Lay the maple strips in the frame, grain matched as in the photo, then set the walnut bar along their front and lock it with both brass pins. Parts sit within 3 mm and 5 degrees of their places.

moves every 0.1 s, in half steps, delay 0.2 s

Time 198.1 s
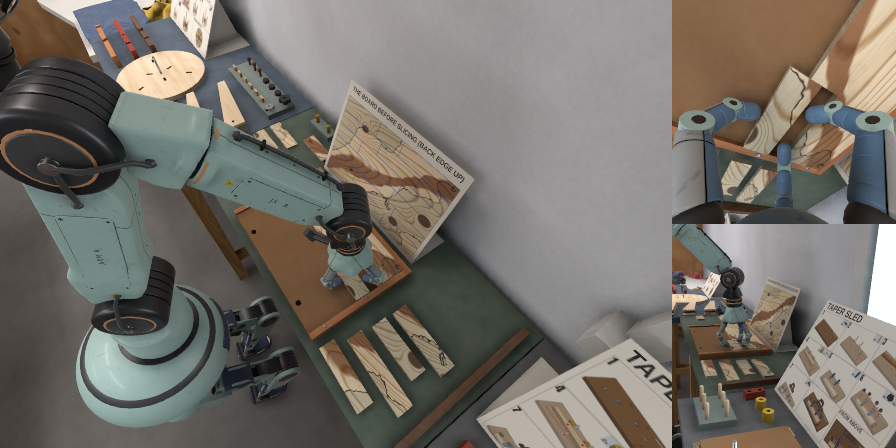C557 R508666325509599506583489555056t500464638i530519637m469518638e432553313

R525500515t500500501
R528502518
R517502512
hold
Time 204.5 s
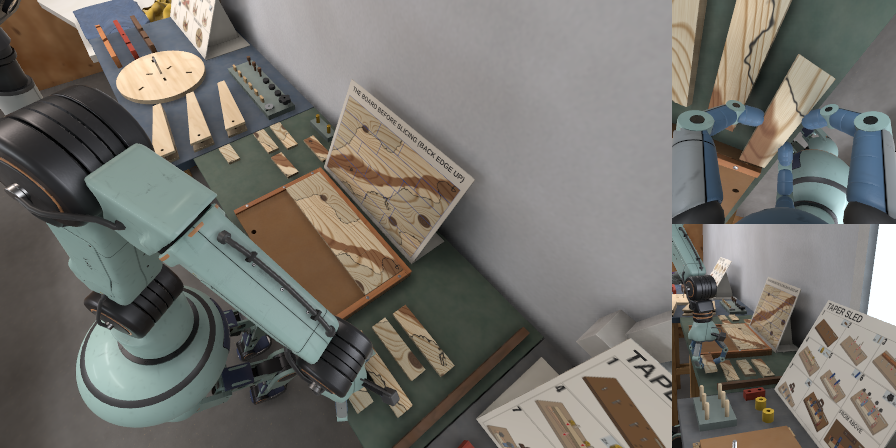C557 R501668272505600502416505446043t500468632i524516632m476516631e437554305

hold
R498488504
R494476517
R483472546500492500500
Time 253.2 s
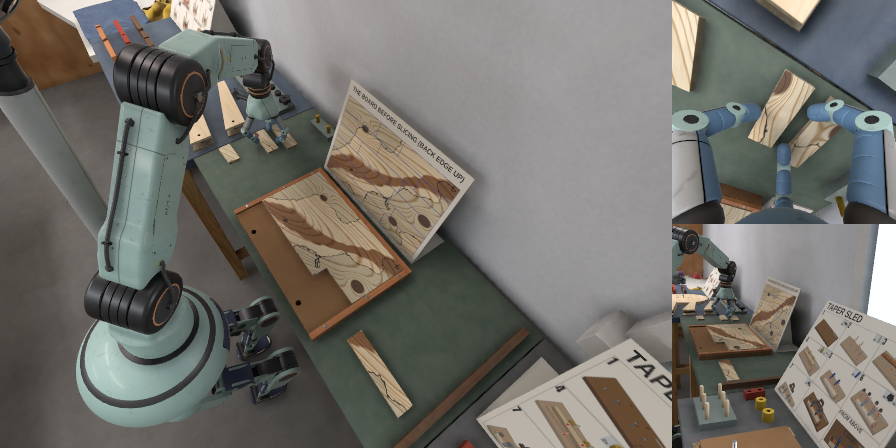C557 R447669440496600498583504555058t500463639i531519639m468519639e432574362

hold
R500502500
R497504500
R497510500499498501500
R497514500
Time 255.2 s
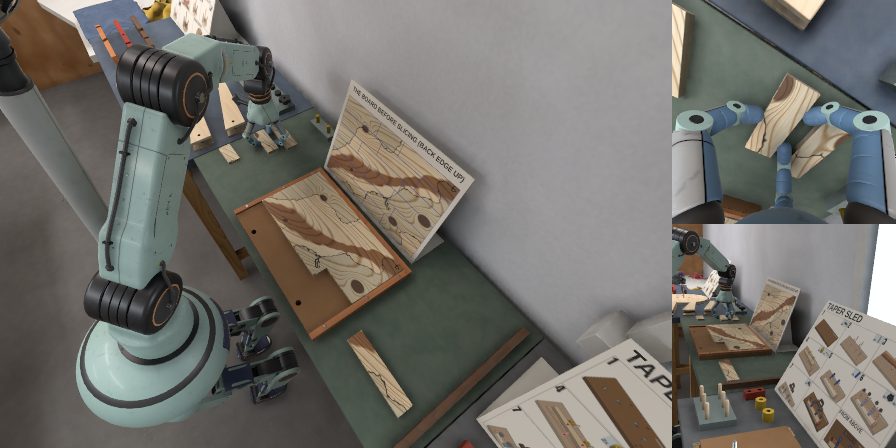C557 R446673440496600498583504556046t500467636i526516634m474515634e433575364

R500500500t500508495i496496497m504496497
R500494500t500507496i495496496m505496496
R500488500
R500482500
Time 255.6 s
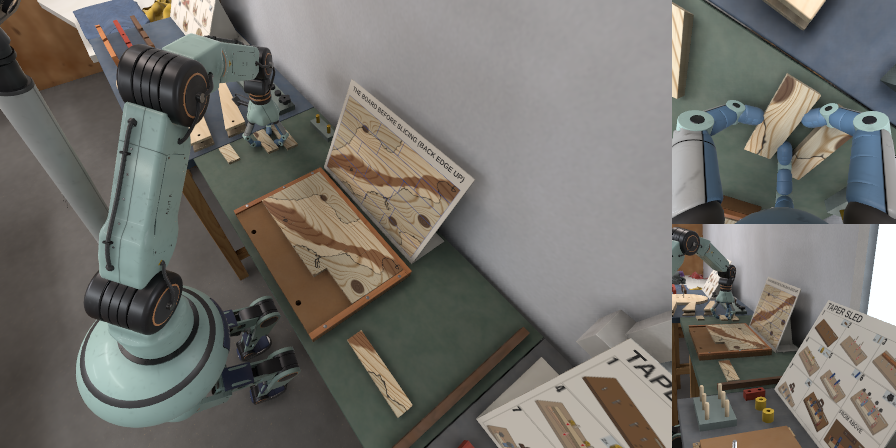C557 R446673440496600498583504556044t500468633i524516632m476515632e433575364

R500478500t500506498i498496499m502496499
R500474500
R500476500
R500486500
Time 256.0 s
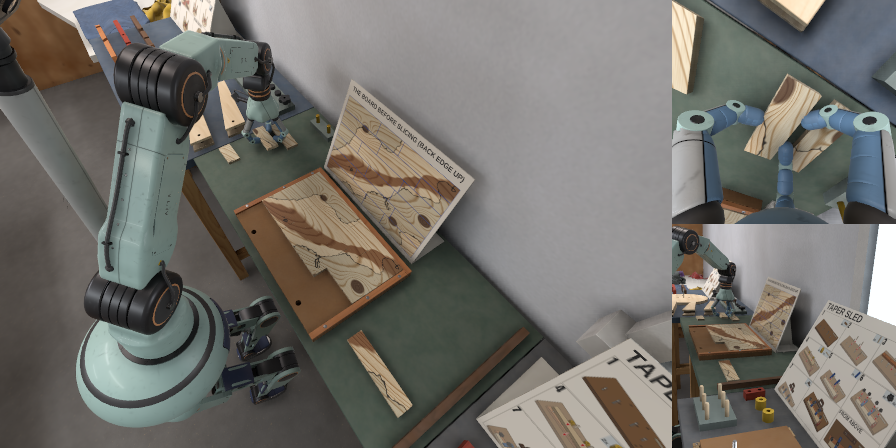C557 R446668440496600498583504556042t500468633i523516632m477516632e432574362

hold
hold
hold
R503488494i499495499m501495499
R505476485
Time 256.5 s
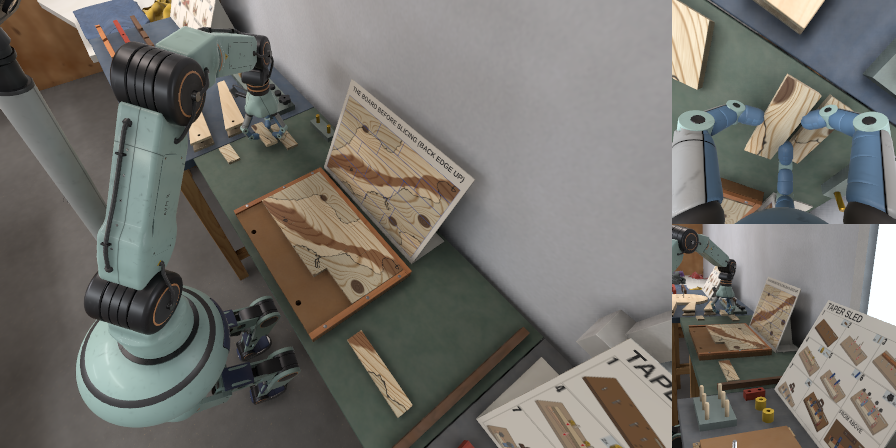C557 R446667440496600498583505556042t500468633i523516632m477516632e432574362

R515472455
R527478424
R539486399
R544496387499500499500
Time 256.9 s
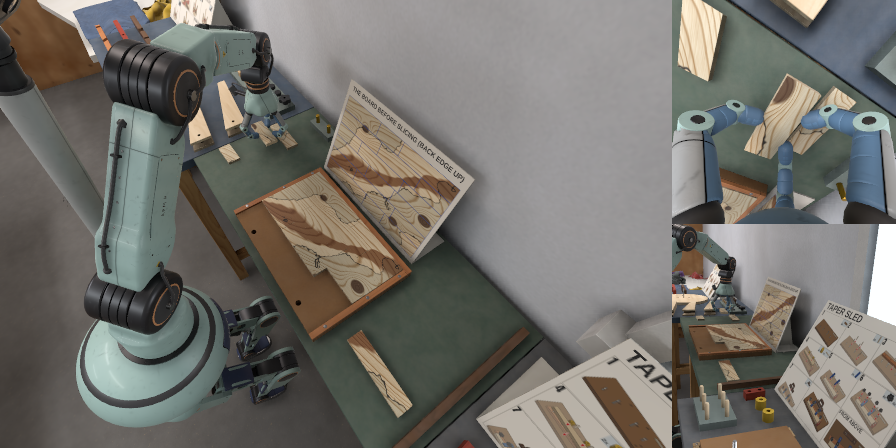C557 R449662434496600498583504556042t500468633i523515632m477515632e433568353

R545500382497500497500
R547502381
R547502381494502497500
R545500379
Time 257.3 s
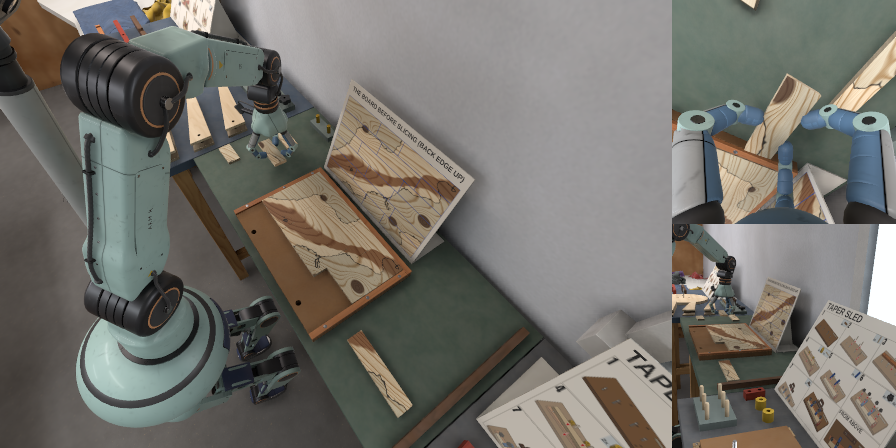C557 R458661409497600498583503556042t500468633i523515632m477515632e433558336

R547500378494500497500
R547500378496500496500
R547500378496500496500
R547500381494500497500
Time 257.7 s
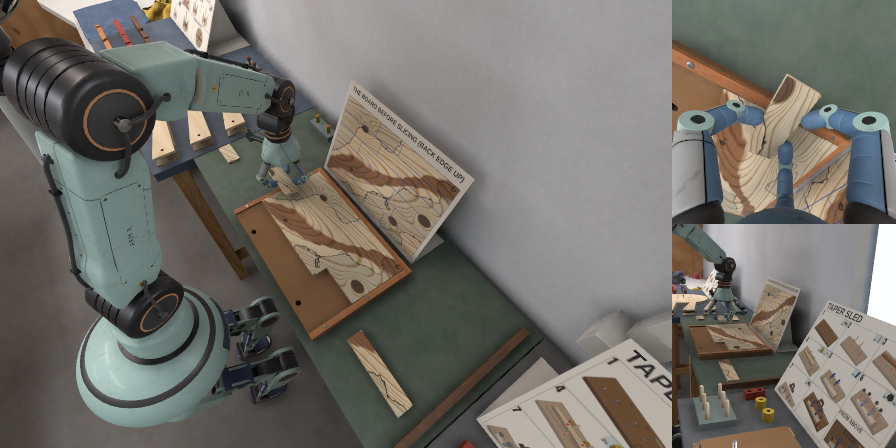C557 R470662380499600496583503555042t500468633i523515632m477515632e429553321

R547500378494500497500
R545500379494500497500
R545498379494500497500i500494499m500495499
R545498379494500497500
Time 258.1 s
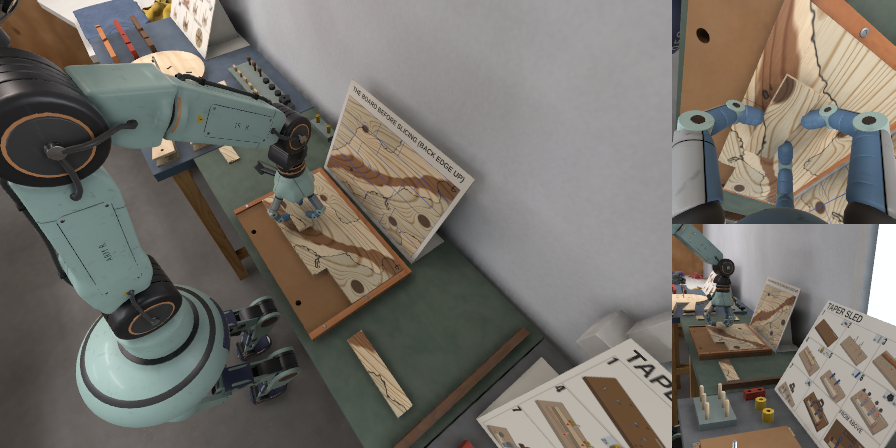C557 R478662357501600495583502555042t500468633i523515632m477515632e423551312

R547500378496500496500
R545502379
R542504394496502498500
R538508409
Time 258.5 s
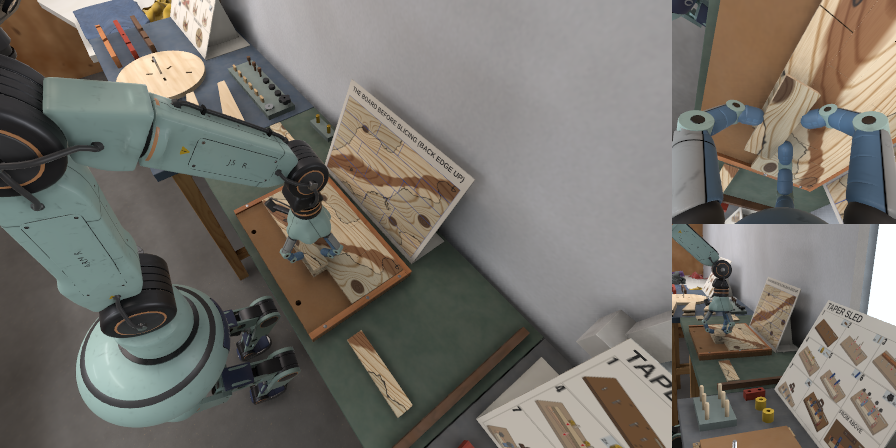C557 R488662331503600493583501555042t500468633i523515632m477515632e419550311

R526514437496500498500
R514516465
R506510486
R504504496
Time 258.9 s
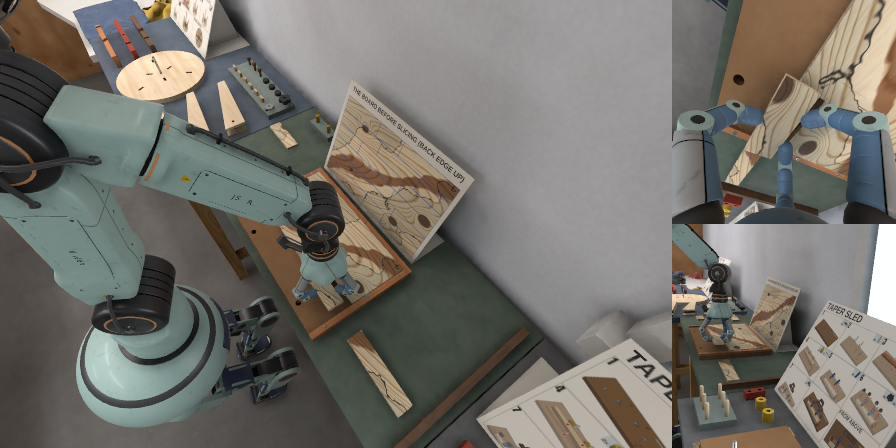C557 R494664314503600492584502555042t500468633i523515632m477515632e422550312

hold
hold
hold
R500504500497500500500
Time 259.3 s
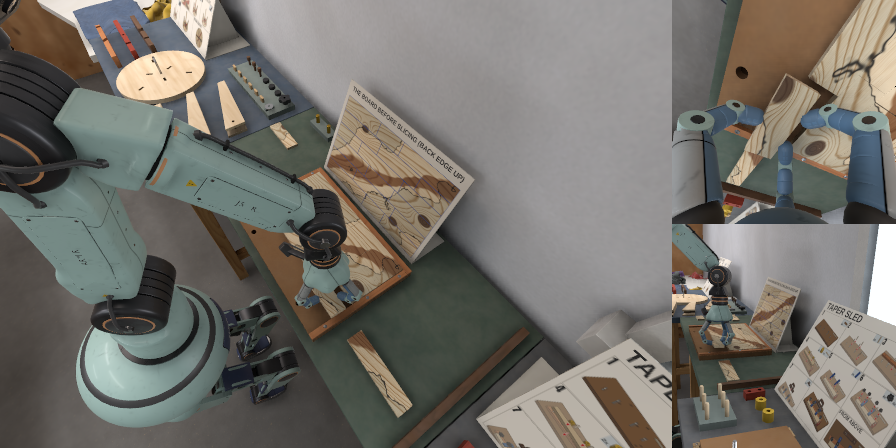C557 R495665313504600491584502555042t500468633i523515632m477515632e423551312

R499508501496502501500
R500512503496502501500
R500512503
R496508504
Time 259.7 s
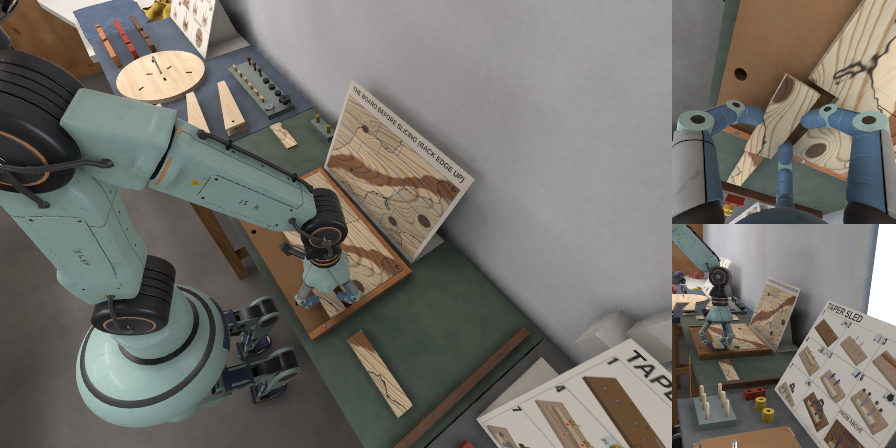C557 R495666313503599488584504554042t500468633i523515632m477515632e425551312

R496504507
R497502506503500500500
R499502501506500503500
R499506499510500507500
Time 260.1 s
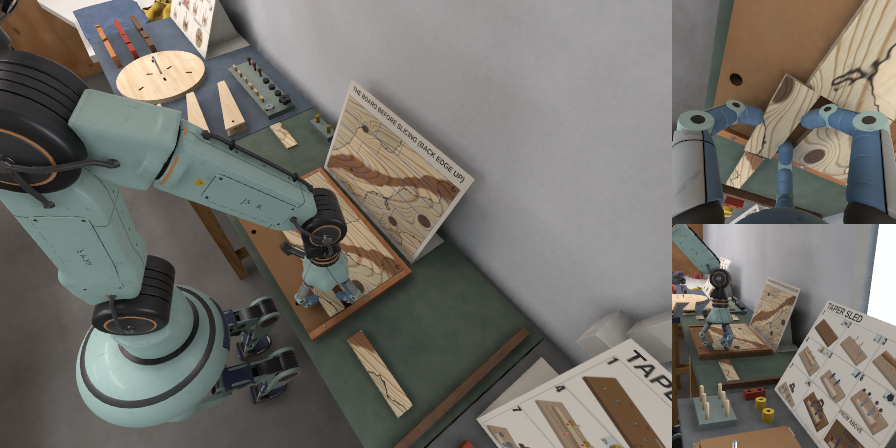C557 R495668314503599489584503554042t500468633i523515632m477515632e425551312

R500510500515500510500
hold
hold
R500502500500500500500
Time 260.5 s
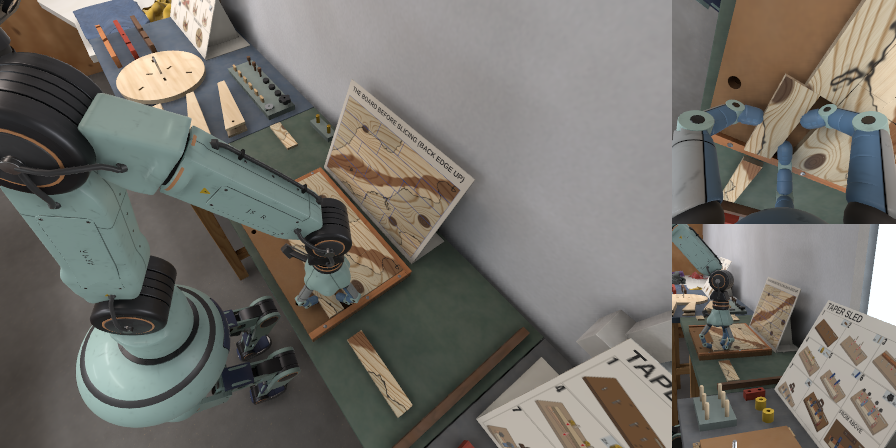C557 R494669314498600497584503554043t500467633i523515632m477515632e428552313

hold
hold
R500500500t500505498i499497499m500497499
R500496500500500500500t500502500i500499500m500499500
R500492500502500496500t500499501i501501500m499501500
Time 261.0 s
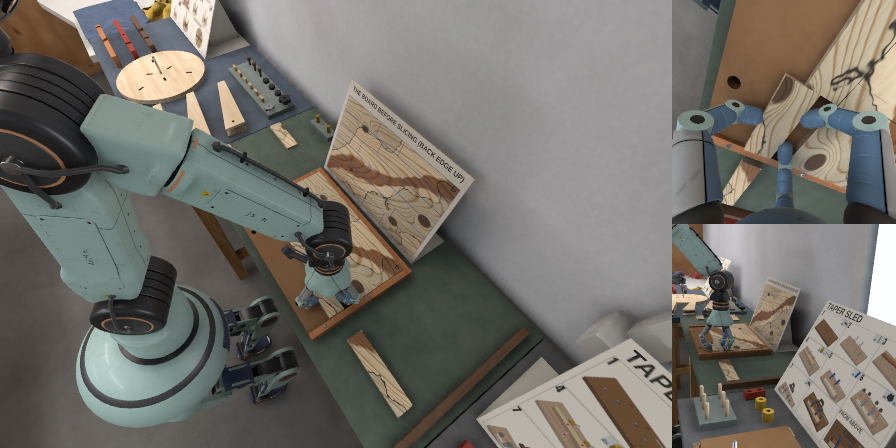C557 R494669314498600497584503554043t500467633i523515632m477515632e428552312

R500490500504500493500t500497504i503501500m497502500
R499488499509500489500t500494507i505502503m495502503
R500488500510500485500t500496505i508503507m492503507
R500492500510500485500t500499501i506503506m494502506
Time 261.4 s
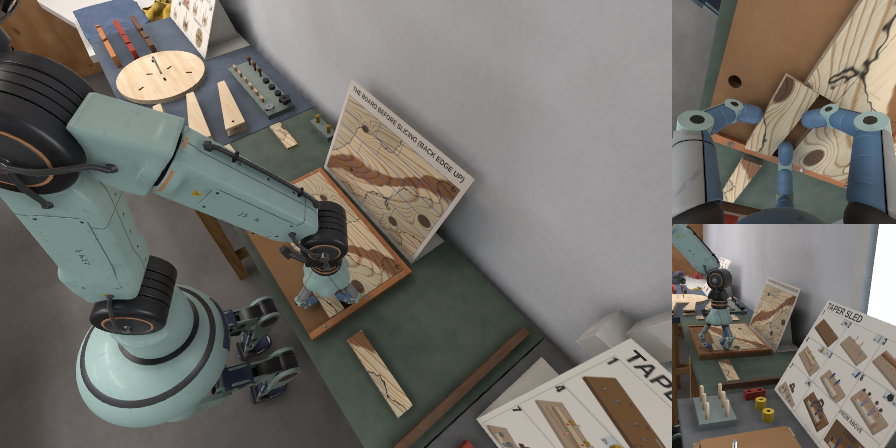C557 R495666314504600502584495554051t500463639i527516634m474517633e424551312

R503494503510500488500t500499500
R513498507t500501499m499500501
R520500512
R524500516
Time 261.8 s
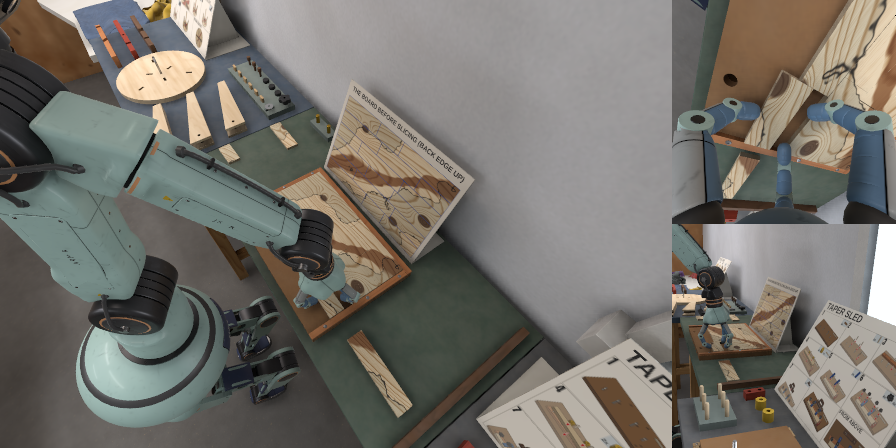C557 R496665315512599508583486554058t500462639i531519639m469519638e420550312

R524500516
R515500510
hold
R497496497
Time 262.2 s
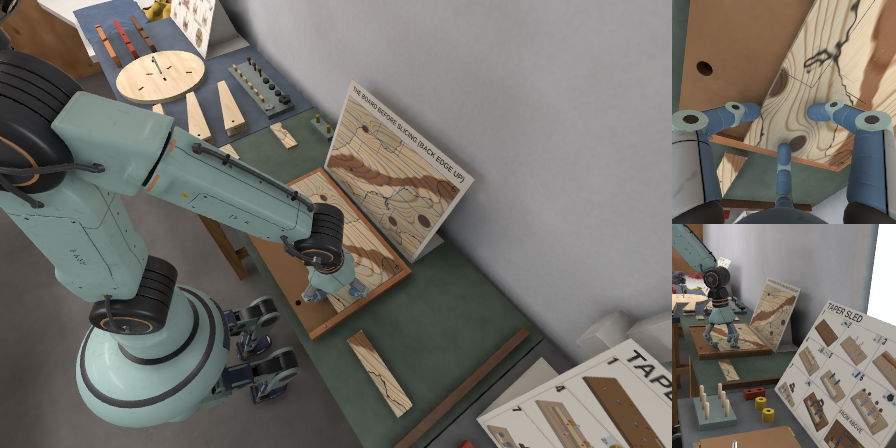C557 R500665318511599507583487554059t500461639i531519639m468519639e424551312

R493490493t500503499
R498478486499500501500
R509472475t500501500
R530476447497500503500
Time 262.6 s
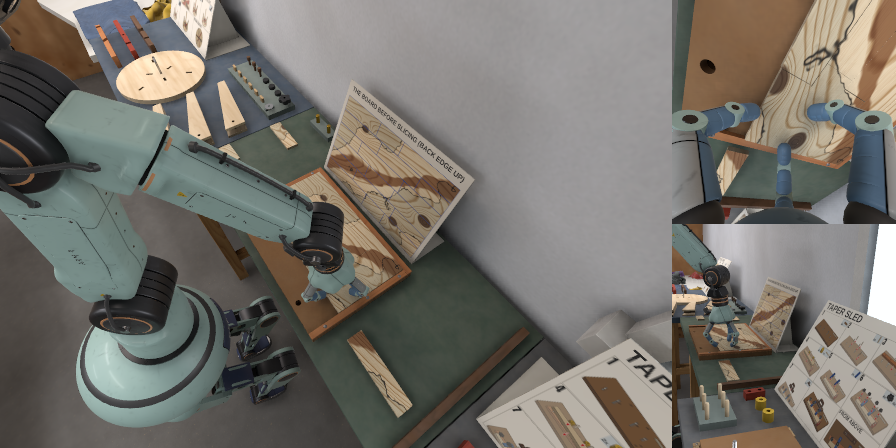C557 R499663316511599507583487554057t500463638i531519639m468519639e422550312

R546484421494500508500
R556494402493500513500
R562500394490500515500
R562506391488500514500
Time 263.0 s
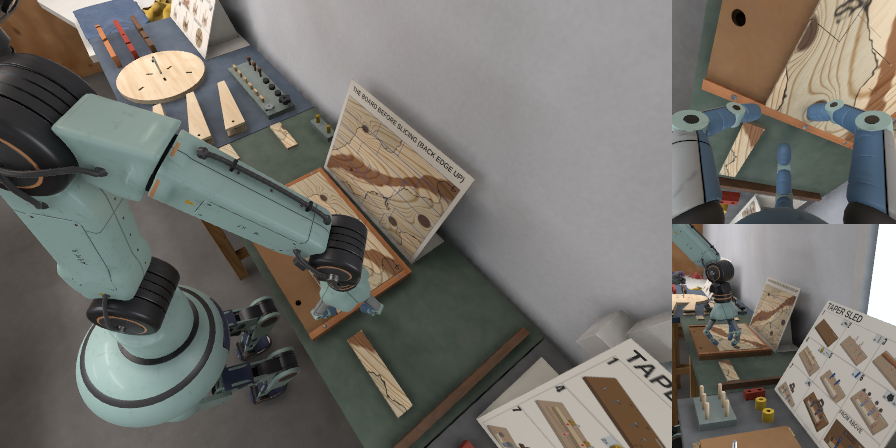C557 R508659301506600504584493554057t500464639i531519639m468519639e431552311

R558514398490500512500
R544528419493502507500
R531538443494500503500
R518538472
